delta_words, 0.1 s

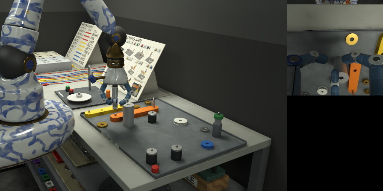R -91 399 1043, 0 100 0, -4 0 100, 33, tips 0 -25 133, 21 12 132, -21 12 132. Base. Camera 499, 1 32 95, 100 -3 0

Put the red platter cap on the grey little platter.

R right 31 down 1 near 53 tipaway 0 open 1i500500500m500500500
